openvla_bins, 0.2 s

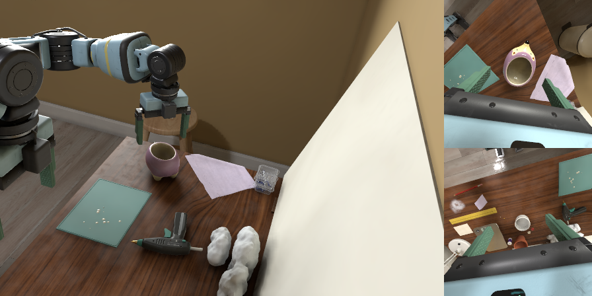R -286 79 631, -13 82 56, 27 -51 82, 110. L -158 -32 1150, -13 83 54, 88 -15 45, 110. Camera 753, 13 -82 -56

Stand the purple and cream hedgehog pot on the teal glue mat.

128 128 128 128 128 128 255 131 131 128 131 133 132 255
